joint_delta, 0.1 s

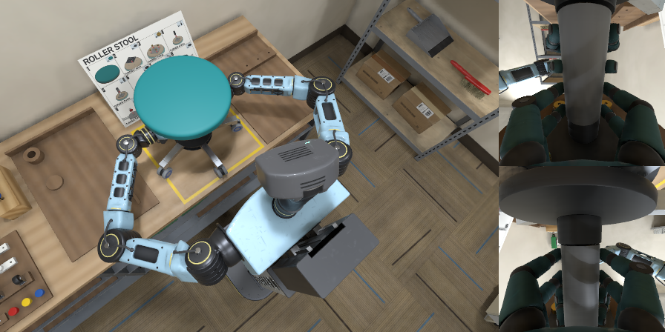R joints 77 45 -89 89 -21 45 2, 521 -3 945, 0 97 -24, -100 0 1, 45, tips 19 -32 131, 19 29 130, -19 28 131, -19 -32 131. L joints 60 43 -63 90 -26 49 7, 521 3 1012, 0 -100 0, 100 0 -1, 45, tips 19 33 131, 19 -28 131, -19 -28 131, -19 33 131. Torso joints 612. Base. Camera 36 217 1861, 22 -29 -93, -63 -77 9

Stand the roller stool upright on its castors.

R492502502502501501489485t500526492i500469488m500469487r500536487 L493501503501502503491485t499475493i500533487m500532487r500463487 T502 B500500500
